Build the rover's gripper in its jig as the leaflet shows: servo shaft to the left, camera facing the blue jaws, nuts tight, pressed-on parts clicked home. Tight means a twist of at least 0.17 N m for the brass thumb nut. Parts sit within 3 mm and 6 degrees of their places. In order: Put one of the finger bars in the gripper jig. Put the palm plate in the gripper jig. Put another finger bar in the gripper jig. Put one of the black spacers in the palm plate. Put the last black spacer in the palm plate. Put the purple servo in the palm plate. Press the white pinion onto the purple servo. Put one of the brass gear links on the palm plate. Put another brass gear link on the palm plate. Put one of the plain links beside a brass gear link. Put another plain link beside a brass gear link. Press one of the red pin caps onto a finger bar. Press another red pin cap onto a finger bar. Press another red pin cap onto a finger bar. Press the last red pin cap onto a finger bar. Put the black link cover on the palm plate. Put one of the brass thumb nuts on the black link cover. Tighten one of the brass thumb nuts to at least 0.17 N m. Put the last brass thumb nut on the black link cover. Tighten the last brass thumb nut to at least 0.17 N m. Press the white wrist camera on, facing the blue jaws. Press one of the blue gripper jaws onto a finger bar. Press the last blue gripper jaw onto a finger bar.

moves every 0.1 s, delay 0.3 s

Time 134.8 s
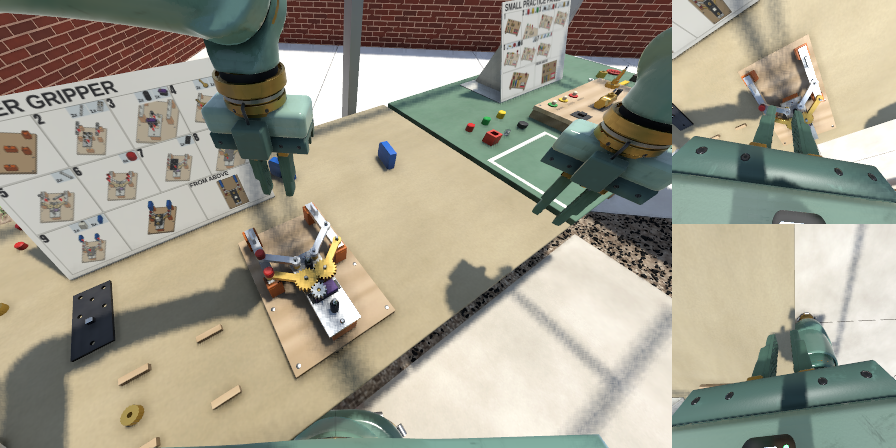C552 R584573311500600500566500425019e632524257 L474562316501600500598499481023e407501288

L445500496499519501500
L446500497500519501500
L445500497500519501500
L445501496500519501500
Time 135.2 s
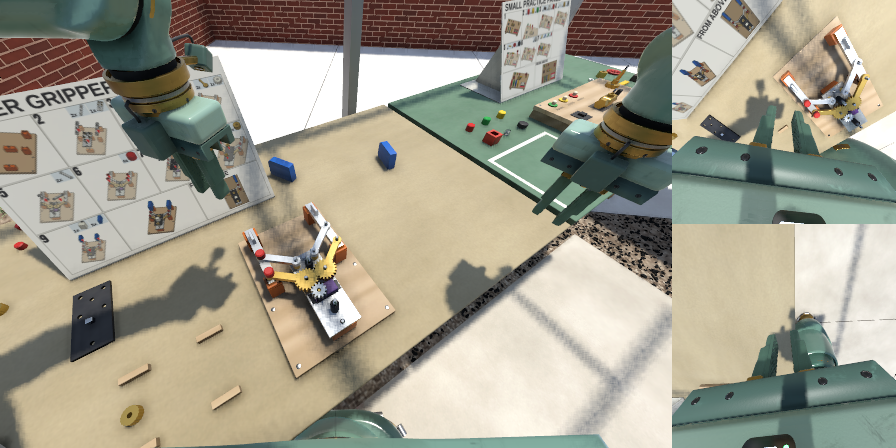C552 R584573311500600500566500425019e632524257 L453562314501600500590500457023e392506280

L444501496500519501500
L445501496499519501500
L445501497499519501500
L444501498500519501500
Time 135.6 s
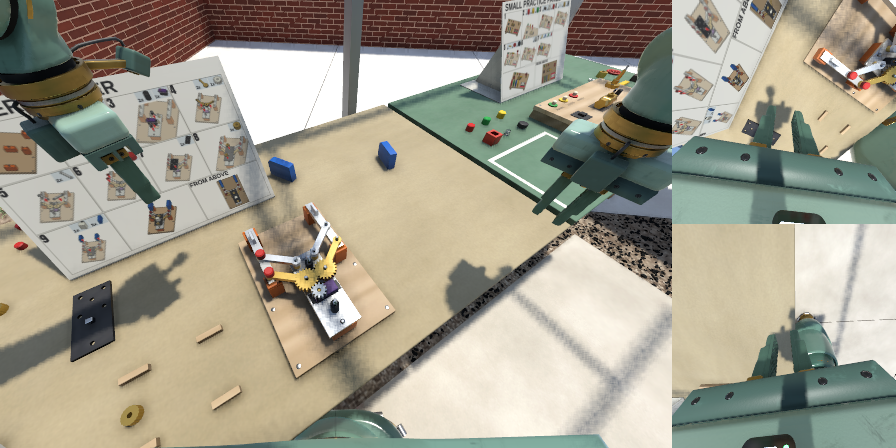C552 R584573311500600500566500425019e632524257 L429562313501600501574500433023e376515267

L444500497500519501500
L445500497500519501500
L446500497500519501500
L447500496500519501500
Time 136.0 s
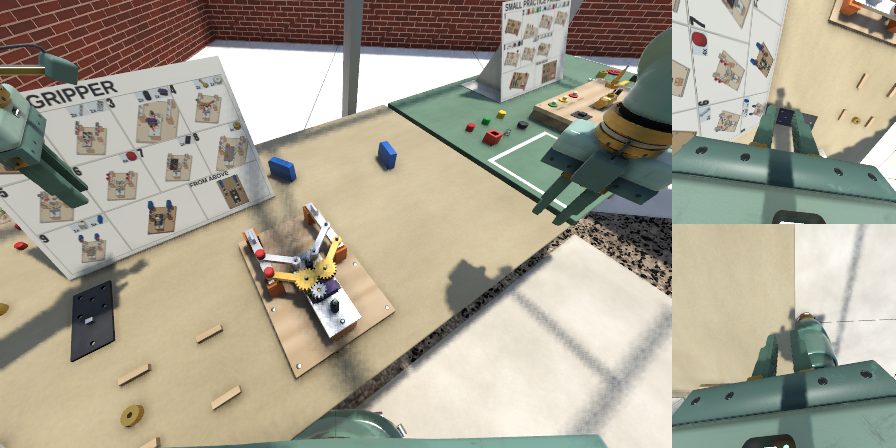C552 R584573311500600500566500425019e632524257 L405562313501600500552500415023e368524254

L447500496500519501500
L446500497500519501500
L445501496500519501500
L445500496500519502500
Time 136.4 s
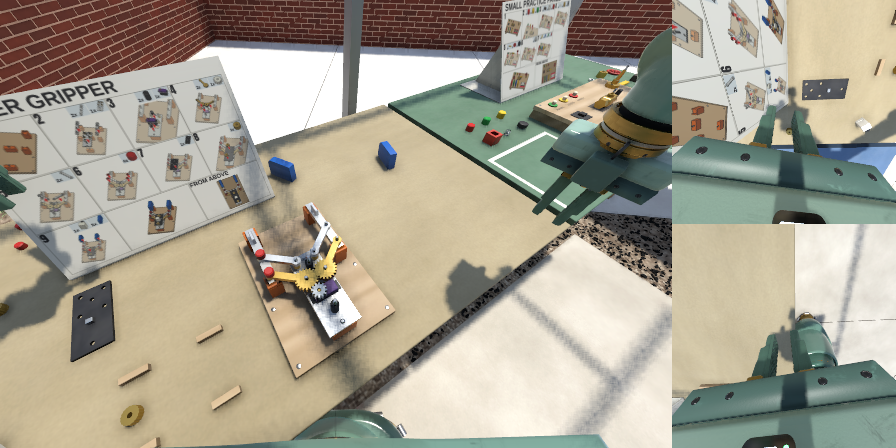C552 R584573311500600500566500425019e632524257 L382562311501600500525500403023e364529245

L446499497501519502500
L447499498501519501500
L448500499500518502500
L449500501500519503504
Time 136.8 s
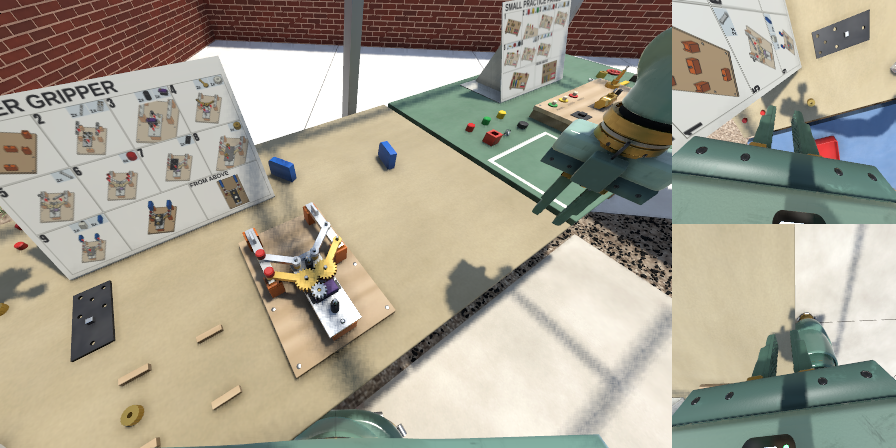C552 R584573311500600500566500425019e632524257 L358562310501600500496500400023e363531242

L454500506501519504500
L458499510502518506500e507493522
L468500517504517508500e507493520
L477499522505517510500
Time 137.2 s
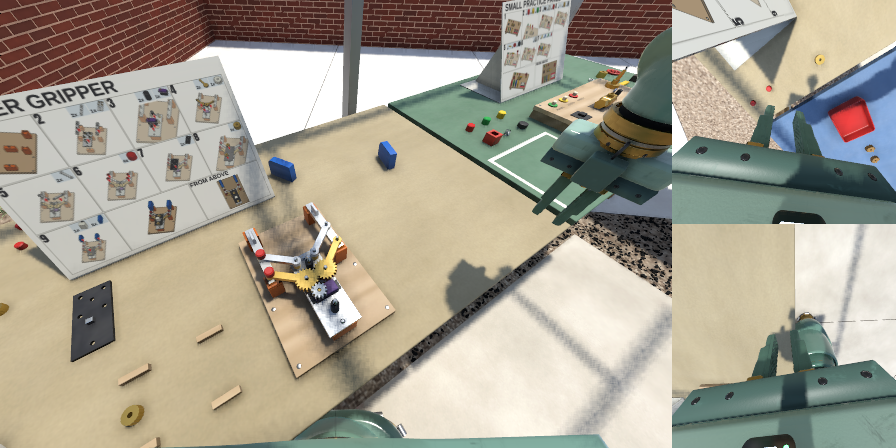C552 R584573311500600500566500425019e633524257 L336562311500600500469500405027e364531246

L488500527506514511500
L497504530507512511505
L501518530507511511500
L503534528507510510503
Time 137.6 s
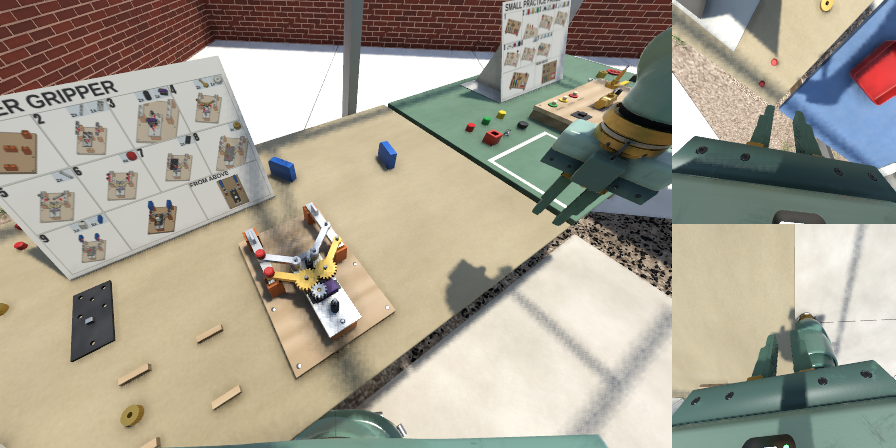C552 R584573311500600500566500425019e632524257 L324562318490599507446501416027e368528256

L503546521506507508500
L501551513505505505500
L500551508
L499548504502502501500
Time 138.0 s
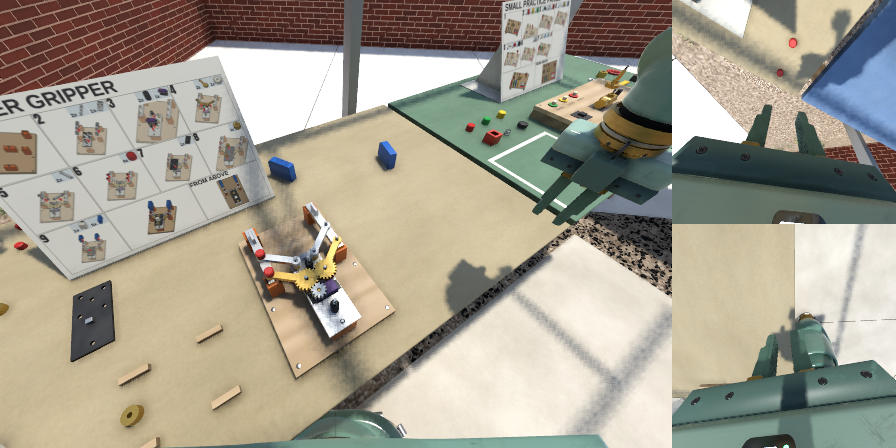C552 R584573311500600500566500425019e632524257 L325573331478596519434500425034e367532256

L499539502
L499528500501500501500
L500515500
hold
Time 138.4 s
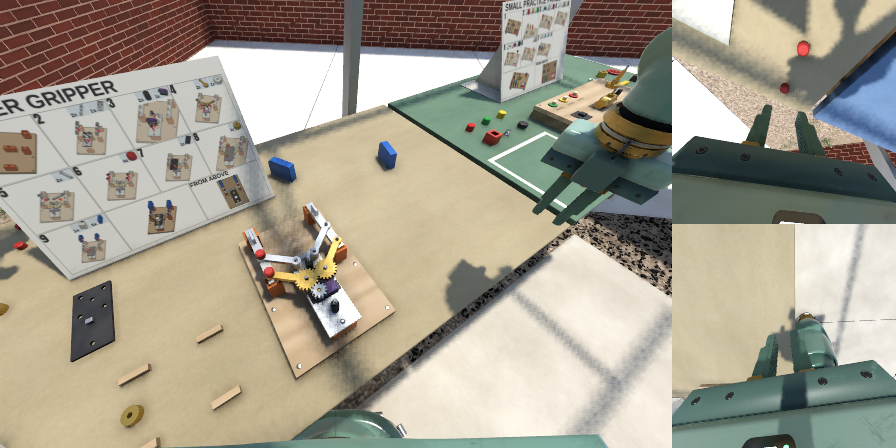C552 R584573311500600500566500425019e632524257 L325594334476594523431500428034e367539254

hold
L500500499
L501501499
L502507500
L503513501
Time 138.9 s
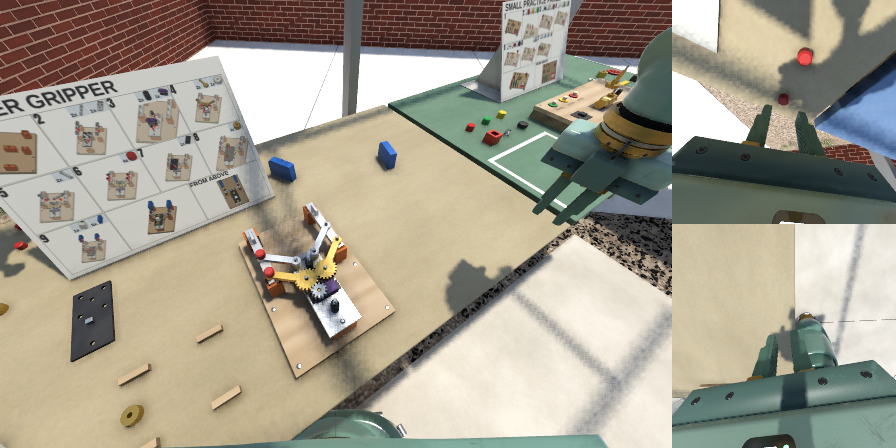C552 R584573311500600500566500425019e632524257 L325599334475594524431500428034e367542254

L502514501
L500512500
L500506500
hold
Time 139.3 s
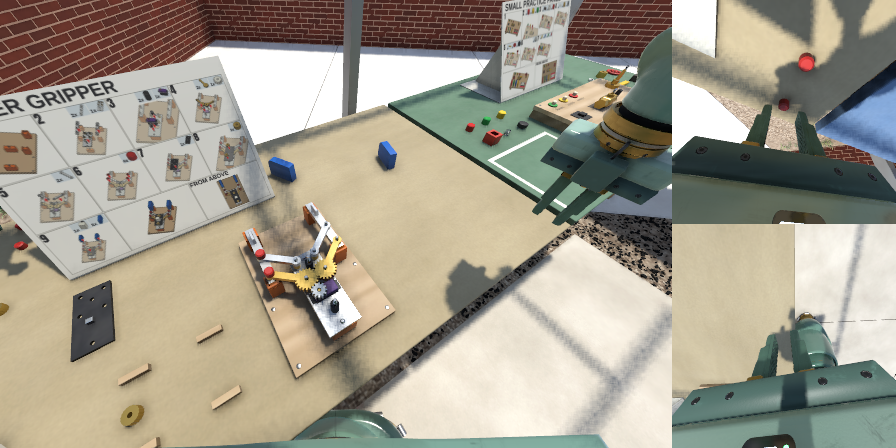C552 R584573311500600500566500425019e632524257 L325602334475594524431500428034e367543255

hold
L500500499500500500473
hold
hold
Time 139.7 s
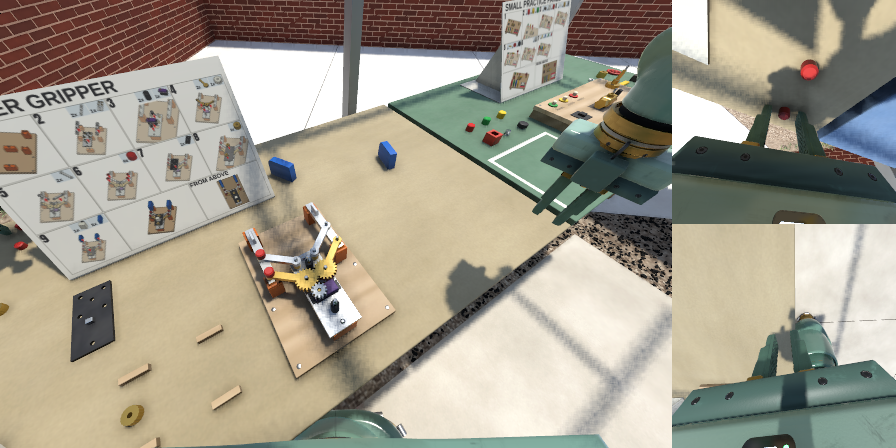C552 R584573311500600500566500425019e632524257 L326606334475594524431500428034e367544255

hold
L500498500
L500491500
L500483500e499491498
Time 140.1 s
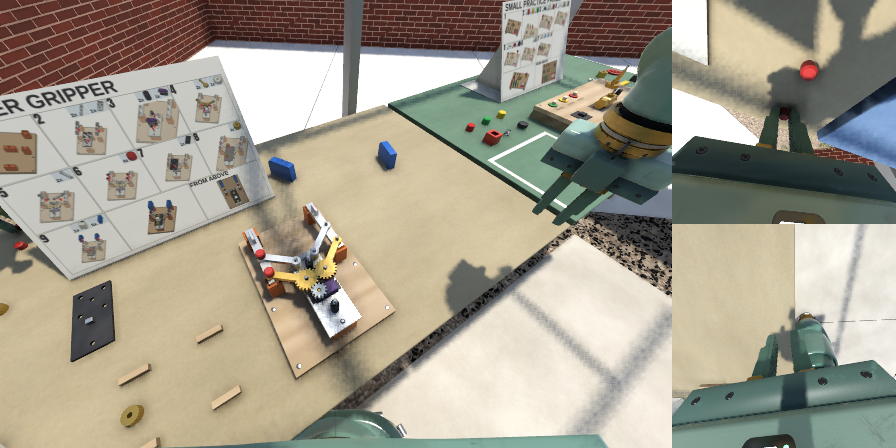C552 R584573311500600500566500425019e632524257 L325606334475594523431500428014e367544255

L500482499
L501485499
L501492499
hold
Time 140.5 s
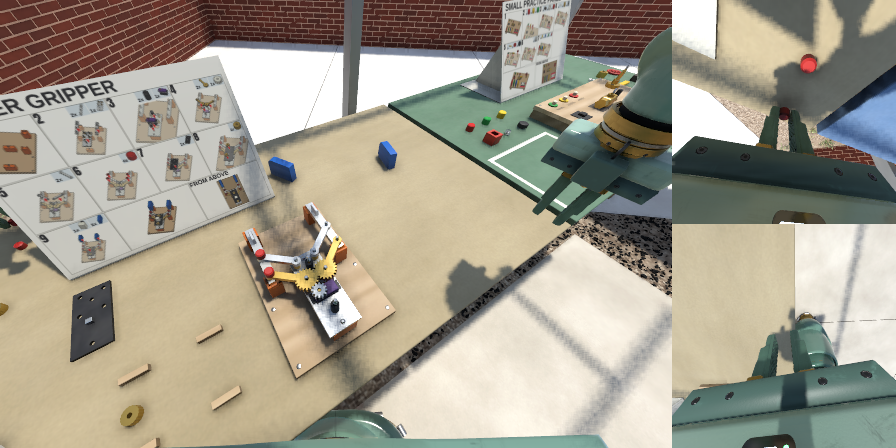C552 R584572311500600500566500425019e632524257 L325601334475594524431500428014e367542255

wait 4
L501500500
hold
hold
L500499500
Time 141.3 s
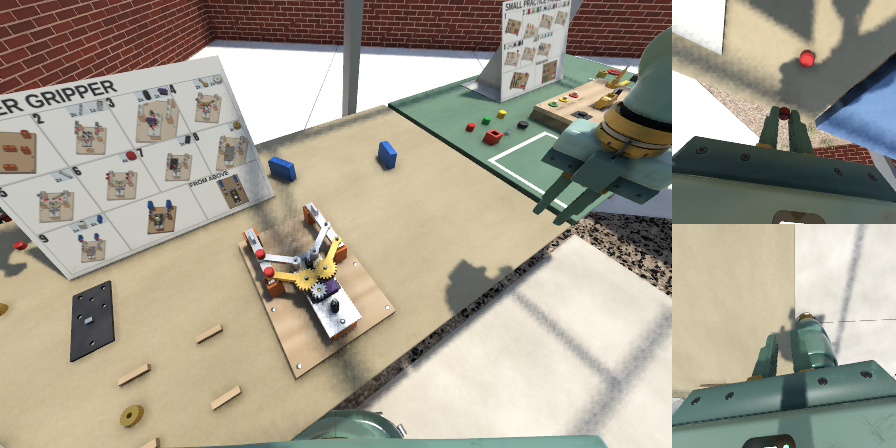C552 R584572311500600500566500425019e632524257 L326598334475594523431500428014e367540254

hold
L501496492500499500500
L503491479500496500500
L505490468501492500500
L507493462500490499500
L512495458500489499500
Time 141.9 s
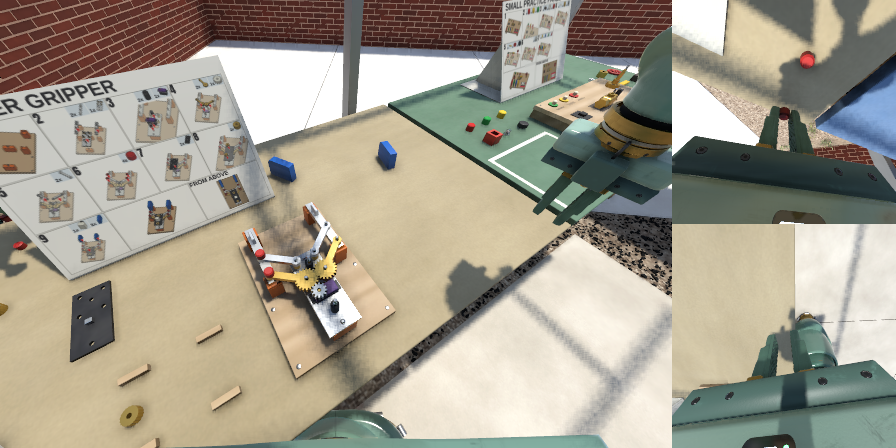C552 R584572311500600500566500425019e632524257 L326598333475594523431500427014e366540253

L519496454499488499500
L524496452499487499500
L527496454499487499500
L529496456499487499500
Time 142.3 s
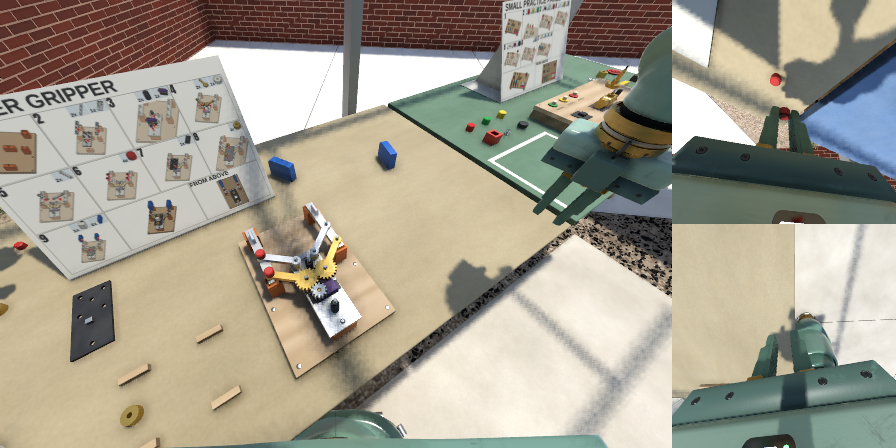C552 R584572311500600500566500425019e632524257 L329595318472594521442500419014e362538236

L530498459499487499500
L534498464499487499500e505497474
L541496468499485499500e504497482
L547494475499484499500e502496492
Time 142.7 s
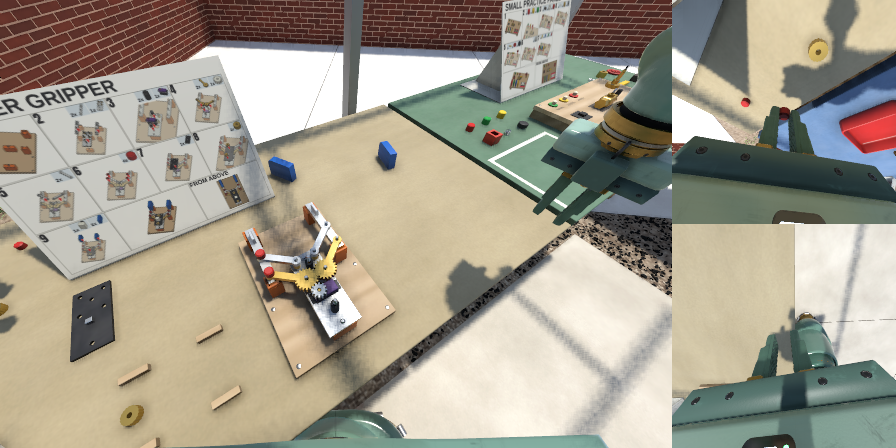C552 R584572311500600500566500425019e632524257 L341593298468594515459500409014e362535217

L551494483499484499500
L554496492499485500500
L553495501499485500500
L552496506499485499500
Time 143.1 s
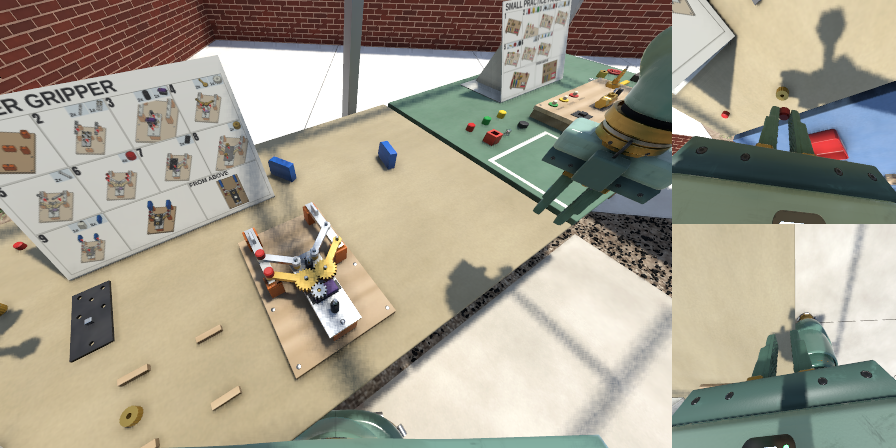C552 R584572311500600500566500425019e632524257 L358591284466594508479501402014e364534209

L552497510499486499500
L552497512500487499500
L553496514500487499500e508517565
L554495514500487500500e513508567
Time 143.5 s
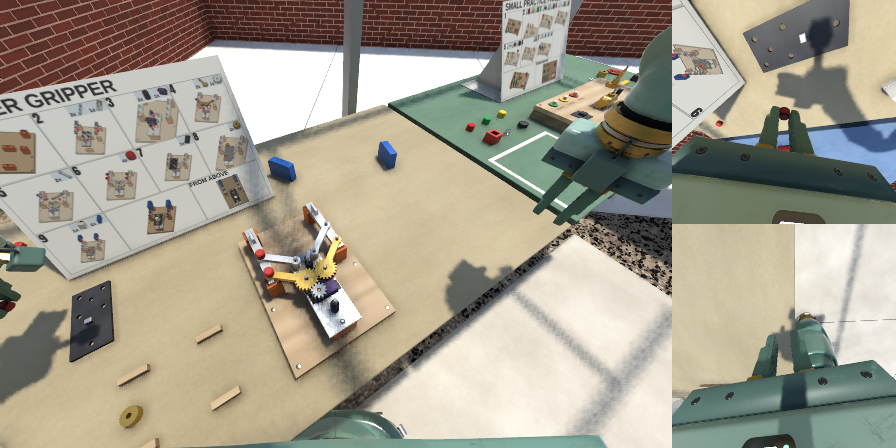C552 R584572311500600500566500425019e632524257 L380589283465594500501500400014e362533221

L554494514500487500500e518495565
L553495513499486499500e523484560
L552496512499486499500e529477556
L552496513500487499500e533476551
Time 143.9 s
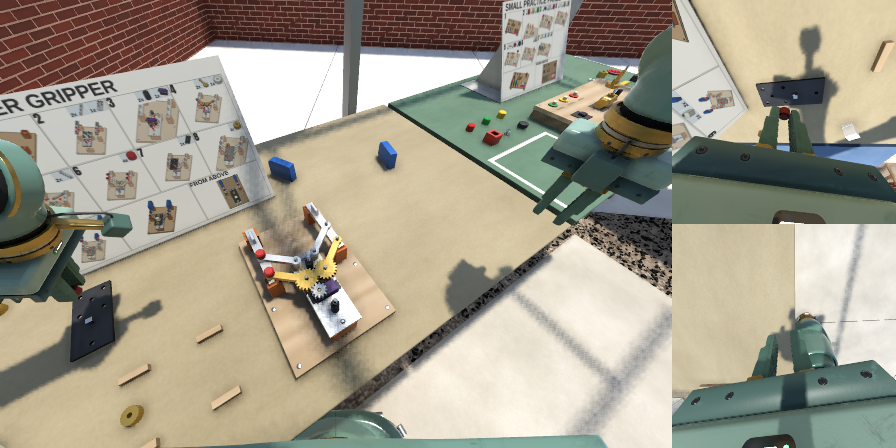C552 R584572311500600500566500425019e632524257 L403587289466594493521501402014e365540248

L553496514501487499500e537482547
L554496515500486499500e541487544
L554496514500486499500e542492539
L554496513500487498500
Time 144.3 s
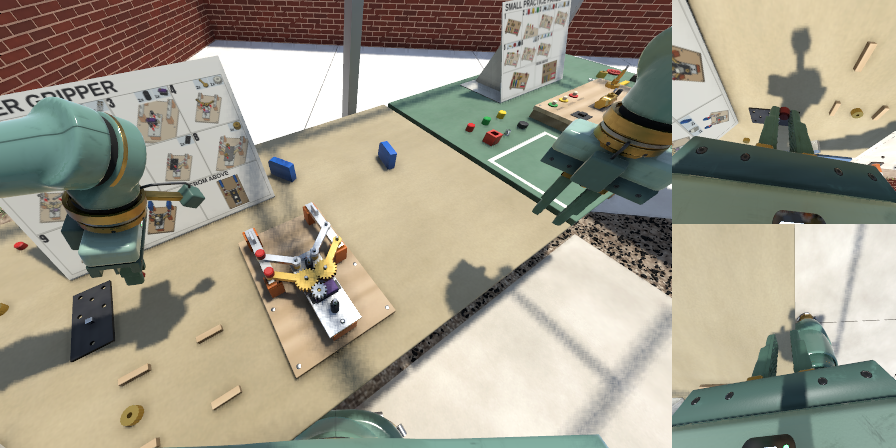C552 R584573311500600500566500425019e632524257 L426586294468594486540500408014e377531273

L554496513501487498500
L553495513501487499500
L553494512500487499500
L553495512500486498500e544497517
